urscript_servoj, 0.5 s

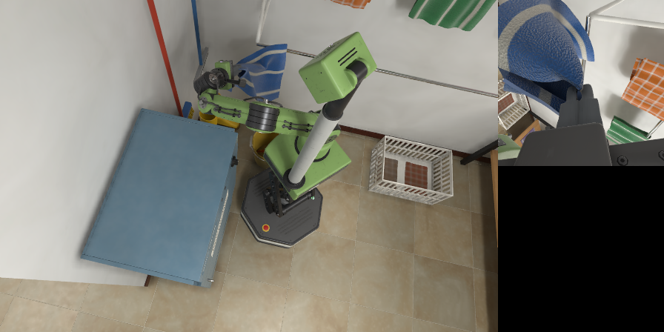R joints -81 49 -48 88 53 62 -58, 389 150 1284, 36 -77 -52, 59 -24 77, 4. Torso joints 384. Camera -277 591 2282, 28 -25 -93, -54 -84 6
servoj([-1.4154, 0.8521, -0.8455, 1.5370, 0.9290, 1.0884, -1.0137])
rq_move(245)
set_torso([0.384])

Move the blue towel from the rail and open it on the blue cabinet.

servoj([-1.5236, 0.6351, -0.7164, 1.8621, 0.8221, 0.6665, -0.9397])
rq_move(254)
